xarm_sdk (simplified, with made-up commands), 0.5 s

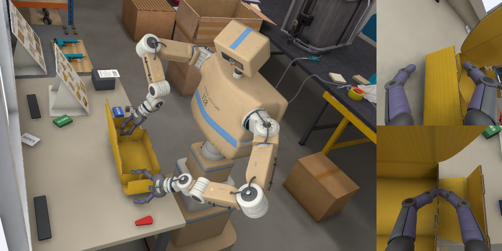R 444 -166 861, 59 -5 -81, -8 -100 0, 0, tips 0 -9 145, 0 3 146. L 482 161 858, 64 -56 -53, -6 -72 70, 101, tips 0 59 146, 0 -58 147. Base. Camera 862 961 1942, -44 -64 -62, -89 41 21
right.set_servo_cartesian([443.5, -165.9, 861.1, -179.9, -36.1, -4.7])
right.set_gripper_position(0)
right.move_thumb(0.0, -9.1, 144.8)
right.move_index(0.0, 3.3, 146.0)
left.set_servo_cartesian([481.5, 161.0, 858.3, 127.1, -29.2, 28.3])
left.set_gripper_position(680)
left.move_thumb(0.0, 59.2, 146.3)
left.move_index(0.0, -58.2, 146.8)
base.move(0.0, 0.0, 0.0)

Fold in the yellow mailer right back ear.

right.set_servo_cartesian([439.0, -166.2, 853.4, -180.0, -35.5, -4.7])
right.move_thumb(0.0, 16.1, 129.7)
right.move_index(0.0, -37.2, 113.5)
left.set_servo_cartesian([482.0, 123.0, 867.6, 124.0, -29.7, 32.1])
left.set_gripper_position(681)
left.move_thumb(0.0, 59.3, 146.2)
left.move_index(0.0, -58.1, 146.9)
base.move(0.0, 0.1, 0.0)
